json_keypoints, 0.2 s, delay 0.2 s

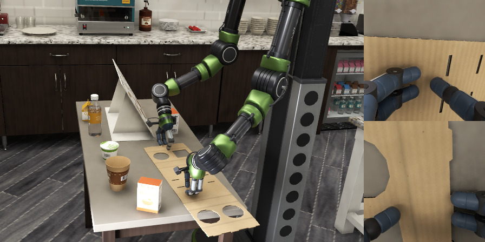R 416 -79 6, -2 13 -99, 12 -98 -13, 50, tips 0 -33 130, 12 34 131, -12 34 131. L 417 276 21, 5 -34 -94, 12 -93 34, 11, tips 0 15 145, 12 -13 146, -12 -13 146. Base. Camera 844 1497 811, -28 -88 -38, -96 27 6
{"right": {"points": [418.2, -94.6, 125.0, 412.0, -44.7, 10.6, 420.2, -113.5, 1.5], "thumb": [0.0, -32.7, 129.5], "index": [11.5, 34.2, 131.3], "middle": [-11.5, 34.4, 131.3]}, "left": {"points": [411.8, 316.1, 134.3, 419.1, 261.5, 26.6, 415.4, 290.1, 16.2], "thumb": [0.0, 15.1, 145.2], "index": [11.5, -12.6, 145.8], "middle": [-11.5, -12.7, 145.8]}, "base": [0.0, 0.0, 0.000]}

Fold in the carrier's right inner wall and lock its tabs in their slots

{"right": {"points": [417.4, -79.9, 173.2, 411.6, -36.1, 58.1, 418.2, -91.8, 50.5], "thumb": [0.0, -33.1, 129.2], "index": [11.5, 30.1, 131.4], "middle": [-11.5, 29.0, 130.6]}, "left": {"points": [410.6, 316.5, 124.2, 419.1, 249.4, 21.0, 412.1, 302.7, 1.6], "thumb": [0.0, 15.4, 145.3], "index": [11.5, -39.4, 151.9], "middle": [-11.5, -39.4, 151.9]}, "base": [0.0, 0.1, 0.000]}
